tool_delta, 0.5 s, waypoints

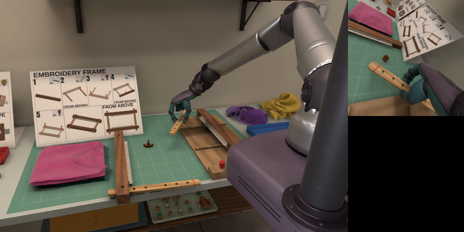R 32 455 995, 0 100 -1, -96 1 28, 19, tips 15 29 124, 24 63 125, 6 63 125, -10 42 56, -22 42 51. Base. Camera 538, 1 40 92, 100 -2 0

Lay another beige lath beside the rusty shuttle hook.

R516535500501501543485t502522493i498489496m500489495r500501500l501499501 B500500500
